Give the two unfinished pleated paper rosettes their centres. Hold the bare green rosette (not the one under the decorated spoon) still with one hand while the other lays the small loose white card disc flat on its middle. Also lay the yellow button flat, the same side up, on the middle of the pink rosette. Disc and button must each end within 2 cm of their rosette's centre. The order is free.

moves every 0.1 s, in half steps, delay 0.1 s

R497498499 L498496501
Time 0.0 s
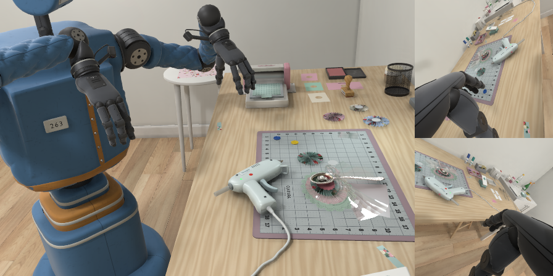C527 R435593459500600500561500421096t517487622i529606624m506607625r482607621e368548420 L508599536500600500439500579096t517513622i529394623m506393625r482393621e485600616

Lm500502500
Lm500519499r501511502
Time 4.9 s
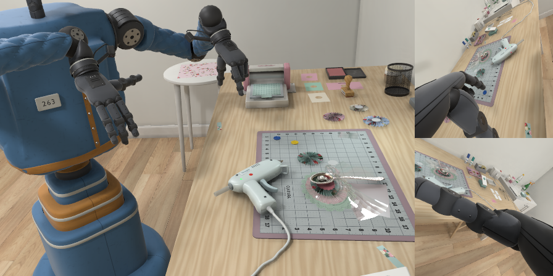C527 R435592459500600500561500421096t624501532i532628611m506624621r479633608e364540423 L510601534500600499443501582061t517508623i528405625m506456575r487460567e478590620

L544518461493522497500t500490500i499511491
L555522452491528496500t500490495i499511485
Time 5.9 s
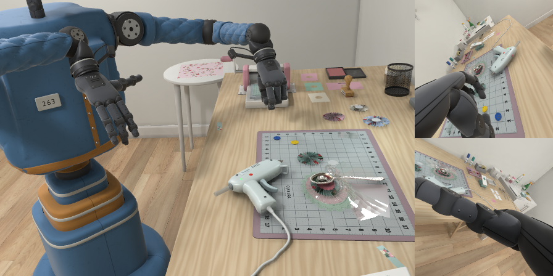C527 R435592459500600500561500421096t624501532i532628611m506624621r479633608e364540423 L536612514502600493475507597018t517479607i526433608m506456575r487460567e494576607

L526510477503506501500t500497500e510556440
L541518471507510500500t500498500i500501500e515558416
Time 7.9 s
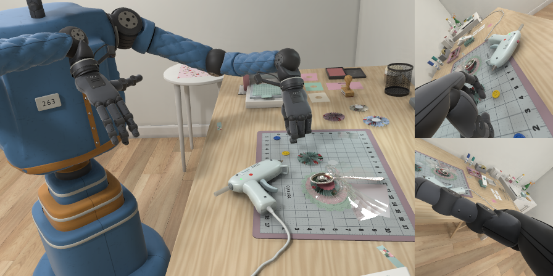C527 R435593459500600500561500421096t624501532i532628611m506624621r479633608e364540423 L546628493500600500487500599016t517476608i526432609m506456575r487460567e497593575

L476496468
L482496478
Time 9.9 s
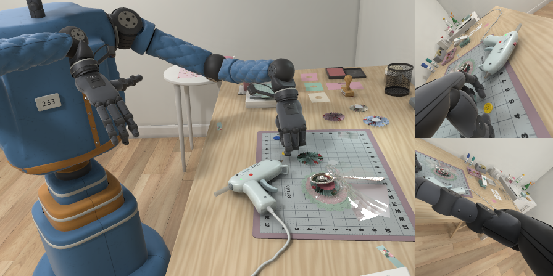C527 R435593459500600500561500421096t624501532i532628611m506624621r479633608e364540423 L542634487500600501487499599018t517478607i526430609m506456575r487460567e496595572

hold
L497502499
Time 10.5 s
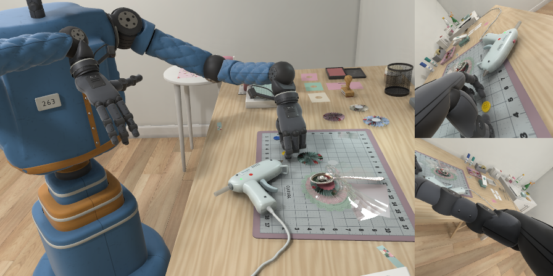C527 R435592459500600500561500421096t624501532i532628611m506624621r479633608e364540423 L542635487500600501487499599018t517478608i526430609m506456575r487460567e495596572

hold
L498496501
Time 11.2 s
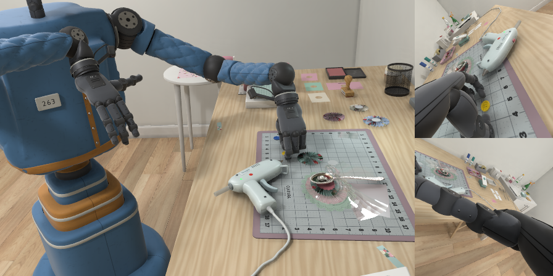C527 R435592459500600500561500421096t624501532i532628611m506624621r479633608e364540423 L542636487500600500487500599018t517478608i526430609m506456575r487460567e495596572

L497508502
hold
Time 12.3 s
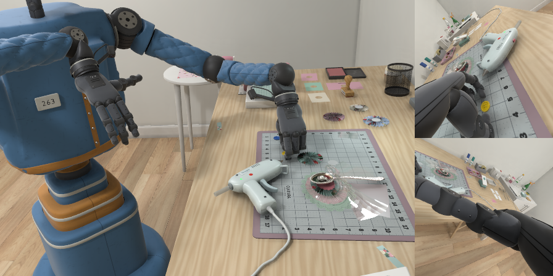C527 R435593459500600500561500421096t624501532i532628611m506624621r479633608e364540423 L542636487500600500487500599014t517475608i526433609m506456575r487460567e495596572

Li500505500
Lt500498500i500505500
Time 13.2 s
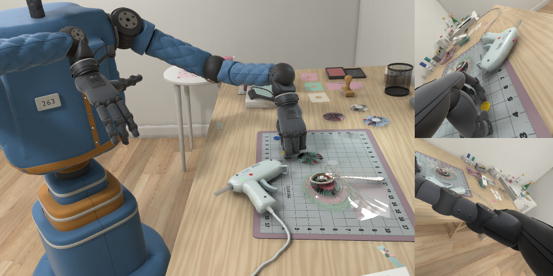C527 R435592459500600500561500421096t624501532i532628611m506624621r479633608e364540423 L542636487500600500487500599008t517471607i525439608m506456572r487460564e495596572

Lm500500497r500500497
L498490501
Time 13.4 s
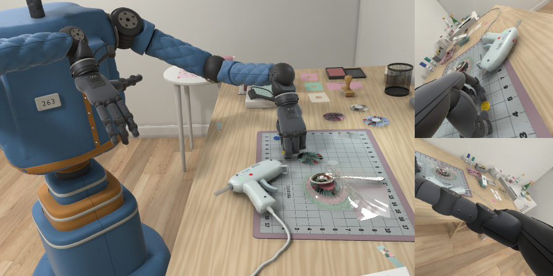C527 R435592459500600500561500421096t624501532i532628611m506624621r479633608e364540423 L542636487501600500487500599007t517471607i525439608m506456571r487460562e495596572

L497478502m500500497r500499498
L503468510500498500500
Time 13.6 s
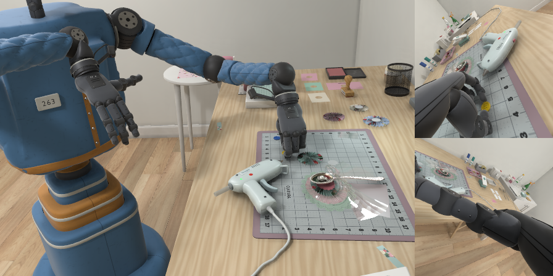C527 R435593459500600500561501421096t624501532i532628611m506624621r479633608e364540423 L542634487500600501487499599007t517471607i525439608m506456569r487459561e496596572

L516464523500492500500t501498499i500504499m500500498r500499498
L532472541500484500500
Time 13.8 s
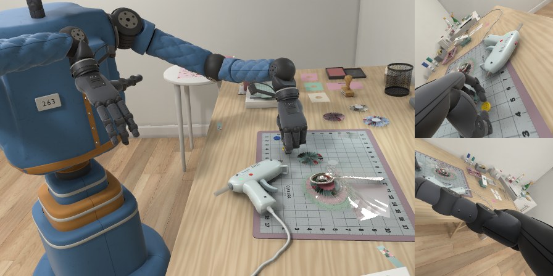C527 R435592459500600500561500421096t624501532i532628611m506624621r479633608e364540423 L544631490500600501484499599007t517471607i525439608m506456568r487459560e496594573

L551484560500478500500
L561494573500476500500
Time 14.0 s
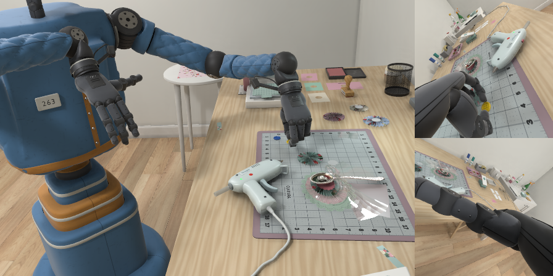C527 R435592459500600500561500421096t624501532i532628611m506624621r479633608e364540423 L550629496500600501476499597007t517471608i525439609m506456567r487458559e497593577

L563496576500474500500
L565494575499472498500
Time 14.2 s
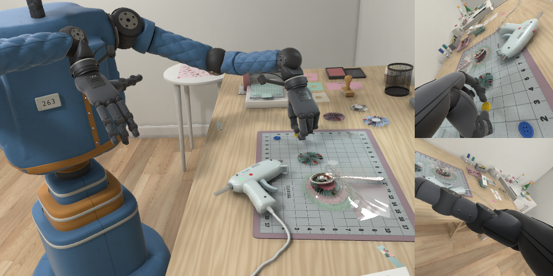C527 R435592459500600500561500421096t624501532i532628611m506624621r479633608e364540423 L557629504500600500467500594007t517471608i525439609m506456567r487458559e497591581

L566494577500472500500
L564496578502474499500
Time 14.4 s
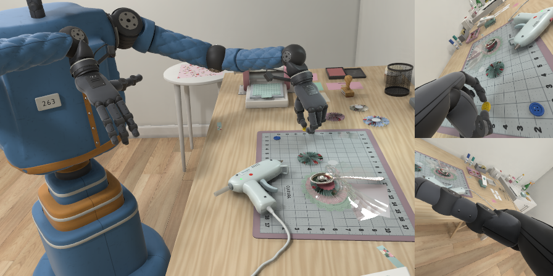C527 R435592459500600500561500421096t624501532i532628611m506624621r479633608e364540423 L565629512499600500457500590007t517471608i525439609m506456567r487458559e498589583

L565496575501474497500
L562496575502472499500
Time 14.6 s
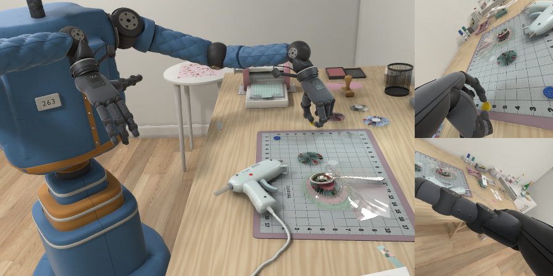C527 R435592459500600500561500421096t624501532i532628611m506624621r479633608e364540423 L572629521500600500448500586007t517471608i525439609m506456567r487458559e498588585

L562494575500472500500
L559494570499476498500
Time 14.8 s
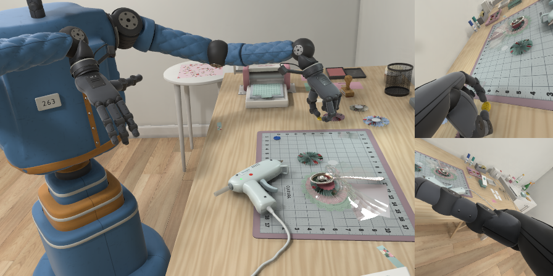C527 R435592459500600500561500421096t624501532i532628611m506624621r479633608e364540423 L579629529499600500439499580007t517471608i525439609m506456567r487458559e499586585

L550494559501480497500
L538496547502484499500
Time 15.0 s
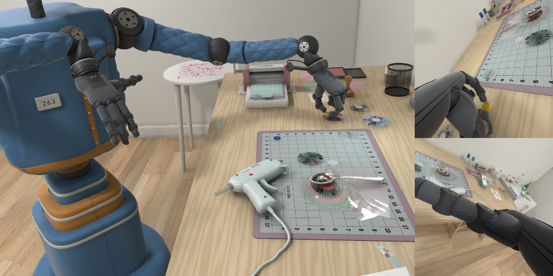C527 R435592459500600500561500421096t624501532i532628611m506624621r479633608e364540423 L585629536500600500433500575007t517471608i525439609m506456567r487458559e500584584

L525496534502488499500
L515496521502492499500
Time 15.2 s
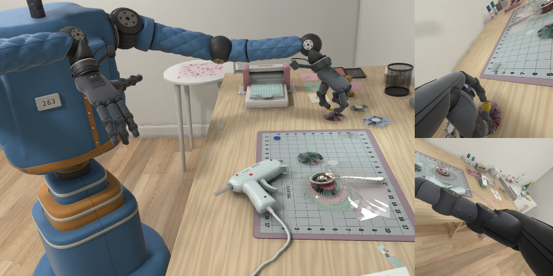C527 R435592459500600500561500421096t624501532i532628611m506624621r479633608e364540423 L589629539500600500430500571007t517471608i525439609m506456567r487458559e501582582

hold
hold
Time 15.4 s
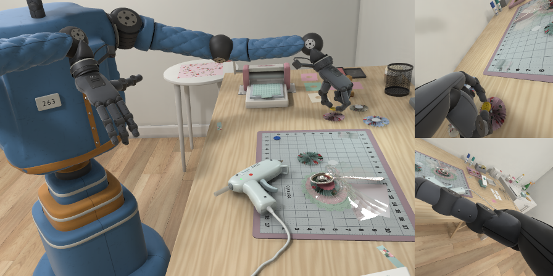C527 R435592459500600500561500421096t624501532i532628611m506624621r479633608e364540423 L590629541500600501429499570007t517471608i525439609m506456567r487458559e501581581

hold
hold
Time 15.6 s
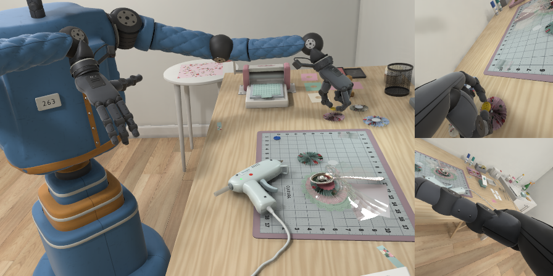C527 R435592459500600500561500421096t624501532i532628611m506624621r479633608e364540423 L590629541500600501429499570007t517471608i525439609m506456567r487458559e501581581

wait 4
L496506500497498499500
L496518500
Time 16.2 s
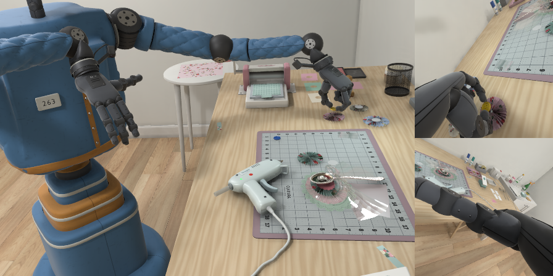C527 R435592459500600500561500421096t624501532i532628611m506624621r479633608e364540423 L590629541500600501429500570007t517471608i525439609m506456567r487458559e501582581

L496520500
L496514500
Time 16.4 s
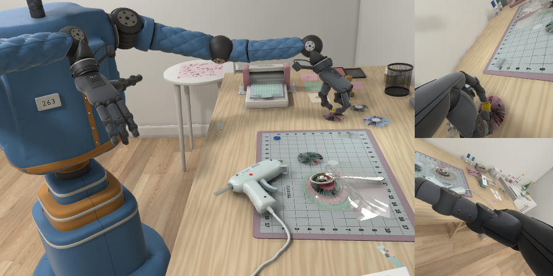C527 R435592459500600500561500421096t624501532i532628611m506624621r479633608e364540423 L590632541500600500428500570007t517471608i525439609m506456567r487458559e501583581

L495510503
L497506502
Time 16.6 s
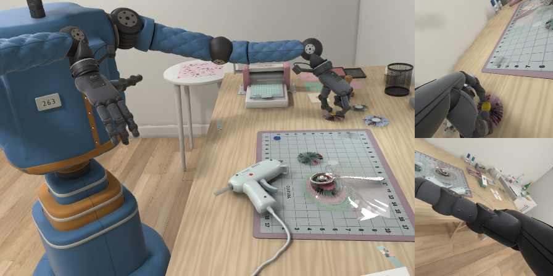C527 R435593459500600500561501421096t624501532i532628611m506624621r479633608e364540423 L590634541500600500428500570007t517471608i525439609m506456567r487458559e501583581

hold
hold
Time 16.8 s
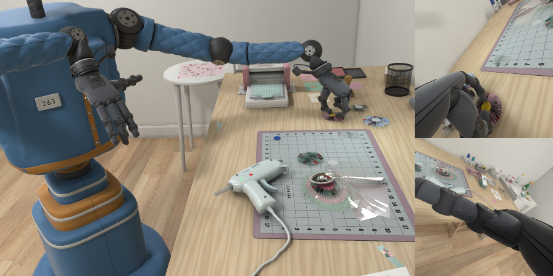C527 R435592459500600500561500421096t624501532i532628611m506624621r479633608e364540423 L590635541500600500428500570007t517471608i525439609m506456567r487458559e501583580

hold
Lt500499499i500502499
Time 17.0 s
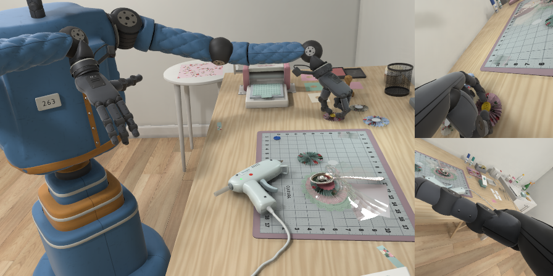C527 R435592459500600500561500421096t624501532i532628611m506624621r479633608e364540423 L590635541500600500428500570007t517471608i525439609m506456567r487458559e501583580

Lt500500499i500501500
Lt500501500i500499500
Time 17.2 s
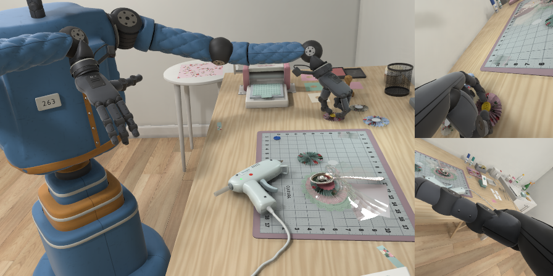C527 R435592459500600500561500421096t624501532i532628611m506624621r479633608e364540423 L590634541500600500428500570007t517471607i525439609m506456567r487458559e501583580

Lt500502500i500498500
Lt500503501i500497500
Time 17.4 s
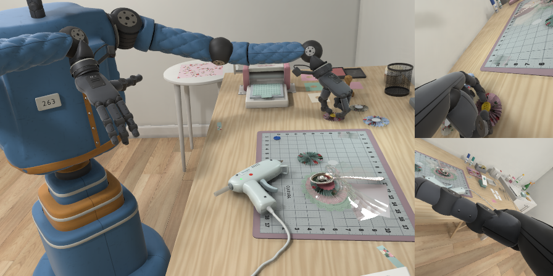C527 R435592459500600500561500421096t624501532i532628611m506624621r479633608e364540423 L590634541500600500428500570008t517472607i525439609m506456567r487458559e501583580

Lt500504500i501493500m500500503r500501503
Lt500502500m500500505r500501505
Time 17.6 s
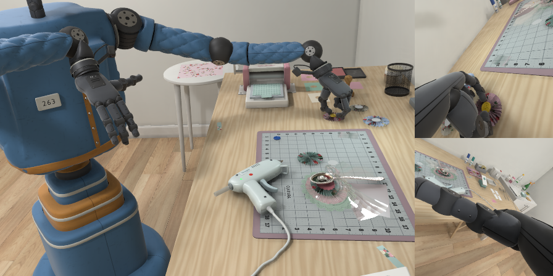C527 R435592459500600500561500421096t624501532i532628611m506624621r479633608e364540423 L590634541500600500428500570011t517474608i525437609m506456567r487459559e501583580

Lt500501500m500500506r500501505
Lr500500504
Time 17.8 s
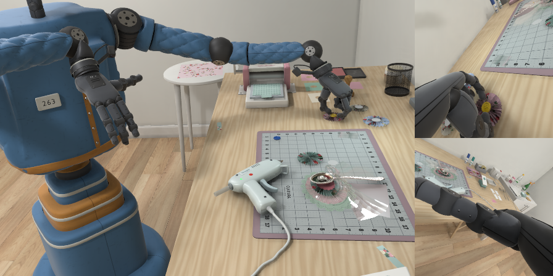C527 R435592459500600500561500421096t624501532i532628611m506624621r479633608e364540423 L590634541500600500428500570015t517476607i526432609m506456571r487460563e501583580

Lm500500503
L496494500r500500502
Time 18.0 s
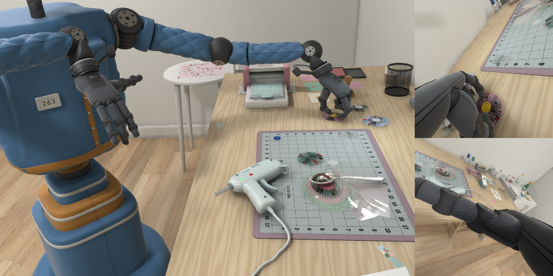C527 R435592459500600500561500421096t624501532i532628611m506624621r479633608e364540423 L590634541500600500428500570015t517476608i526432609m506456574r487460565e501583580

L496492500
L496482500
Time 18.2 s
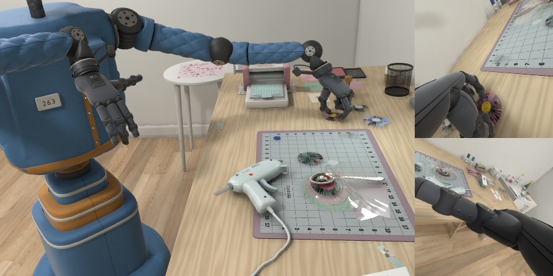C527 R435592459500600500561500421096t624501532i532628611m506624621r479633608e364540423 L590634541500600500428500570015t517476608i526432609m506456575r487460566e501583580

L496468500
L491452496
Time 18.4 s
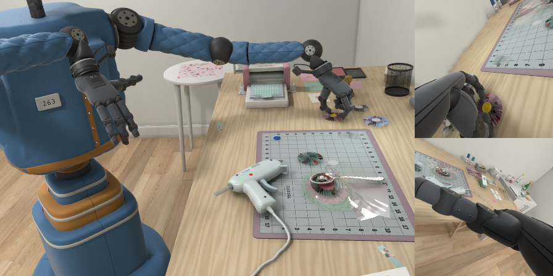C527 R435593459500600500561501421096t624501532i532628611m506624621r479633608e364540423 L590632541500600500428500570015t517476608i526432609m506456575r487460567e501583581

L487436489
R504500502499496498500 L481436476500506500500
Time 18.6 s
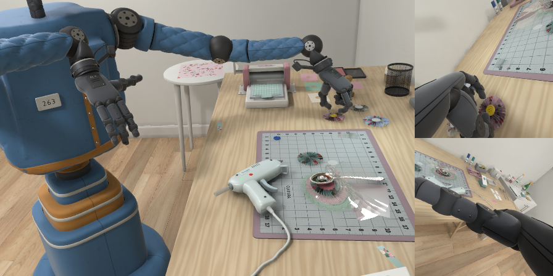C527 R435592459500600500561501421096t624501532i532628611m506624621r479633608e364540423 L589627540500600500428500570015t517476608i526432609m506456575r487460567e501581583

R516506504499490498500 L476450465500514500500
R534512505497484499500 L471470457500524500500
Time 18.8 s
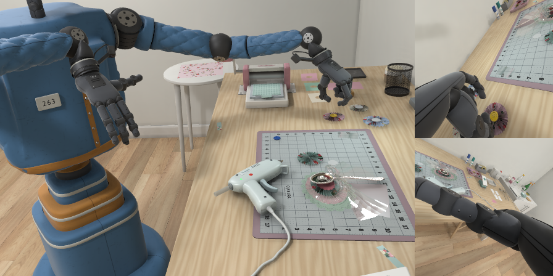C527 R436593460500600500563500422096t624501532i532628611m506624621r479633608e365540424 L588620537500600500430500572015t517476608i526432609m506456575r487460567e501580583

R551518507495476499500 L465482451500532500500
R563522511493470497500 L460490442500534500500
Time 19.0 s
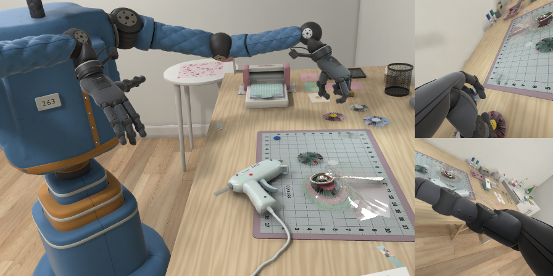C527 R441595460500600499568499427096t624501532i532628611m506624621r479633608e367542425 L584618532500600500438500579015t517476608i526432609m506456575r487460567e502580581

R570526511492466495500 L456494435500534500500
R576528513492464495500 L453496430498536501500
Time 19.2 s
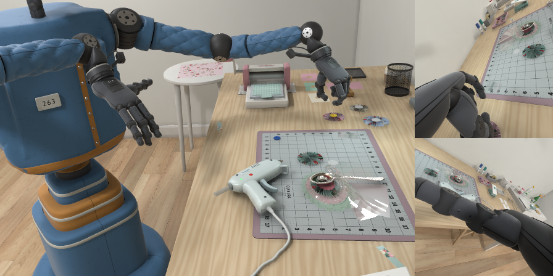C527 R449598461501600496576497436096t624501532i532628611m506624621r479633608e371544427 L580618525500600500449500586015t517476608i526432609m506456575r487460567e502581578

R577530512495462496500 L455494429498536501500
R577528512494462494500 L455494429500534500500
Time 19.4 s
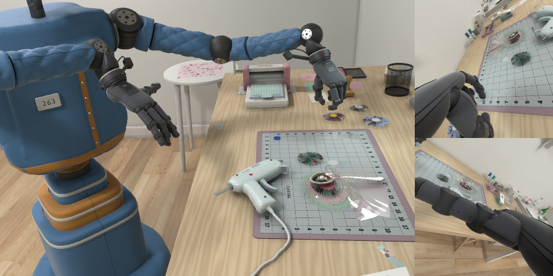C527 R457601462503600494585494447096t624501532i532628611m506624621r479633608e375546429 L576618517500600500461500592015t517476608i526432609m506456575r487460567e502582574

R577528512492464495500 L453494430500534500500
R578528513492464495500 L453496430500536500500
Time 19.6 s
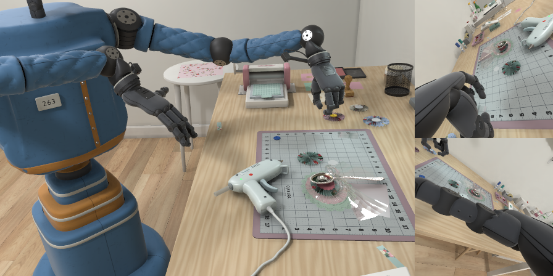C527 R466605463505600492591492460096t624501532i532628611m506624621r479633608e378549432 L571617509500600500474500596015t517476608i526432609m506456575r487460567e502582569

R578528513492462495500e535546530 L453496430500536500500
R579526511494462494500e533570531 L453494430500534500500
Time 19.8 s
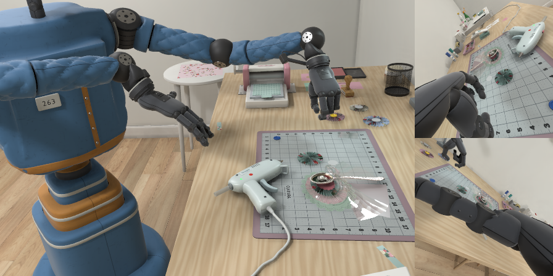C527 R475608465507599490596491473096t624501532i532628611m506624621r479633608e383553435 L566618502500600500487500599015t517476608i526432609m506456575r487460567e502581564

R576528510494464494500e536570539 L453494430500534500500
R571528509494466494500e537548545 L457494437500532500500
